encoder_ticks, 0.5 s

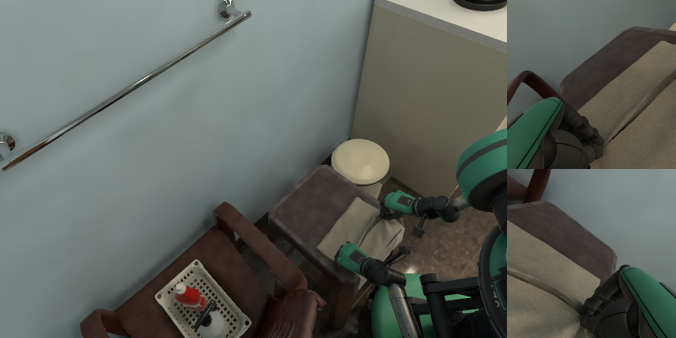R joints -57 21 6 124 -52 -35 103, 195 -373 539, 18 -8 -98, 74 -65 18, 0, tips 16 40 124, 22 50 126, 3 45 124, -12 47 122, -27 49 109. L joints 42 1 -91 78 -11 -42 59, 330 -233 516, 8 -17 -98, -66 72 -18, 0, tips 15 -41 124, 22 -51 126, 3 -47 125, -12 -47 122, -27 -49 109. Torso joints 141. Camera 495 170 1611, 12 -57 -81, -99 -4 -12
1400,2285,2121,3458,1452,1650,3224,0,16,40,124,22,50,126,3,45,124,-12,47,122,-27,49,109,2526,2062,1008,2935,1922,1566,2722,0,15,-41,124,22,-51,126,3,-47,125,-12,-47,122,-27,-49,109,141

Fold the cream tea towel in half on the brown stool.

1393,2294,2130,3467,1469,1648,3218,0,21,76,104,18,28,114,6,36,119,-12,47,122,-28,50,109,2538,2068,1010,2963,1944,1544,2709,0,20,-79,102,18,-28,114,6,-36,119,-12,-47,122,-27,-49,109,141
